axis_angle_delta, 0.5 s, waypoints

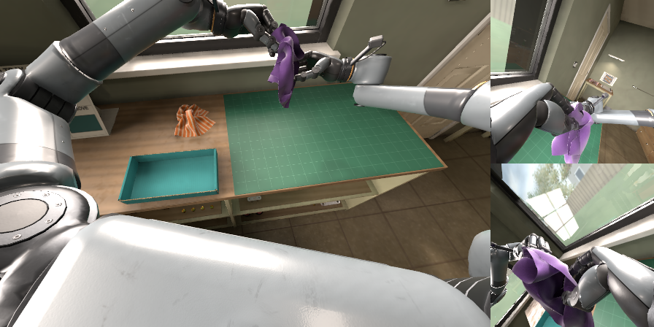R 609 -47 1127, -57 80 -18, 82 58 0, 23, tips 17 26 123, 25 66 125, 6 65 125, -14 67 121. L 584 14 1210, -34 -82 -47, -90 42 -8, 0, tips 15 -42 124, 24 -54 126, 6 -46 124, -13 -48 121. Base. Head 10 60. Camera 116 12 1414, 49 9 -87, 17 -98 0

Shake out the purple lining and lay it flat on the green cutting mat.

right position: 0.0 0.0 0.0; gripper: 0.7; thumb: 0.0 0.6 0.0; index: 0.0 -1.0 0.0; middle: 0.0 -1.1 0.0; ring: 0.0 -0.8 0.0
left position: 0.0 0.0 0.0; thumb: 0.3 -1.7 -0.7; index: -0.1 1.3 -0.4; middle: 0.0 0.3 -0.2; ring: 0.0 0.0 0.0
base: 0.0 0.0 0.0
head: -0.1 -0.1
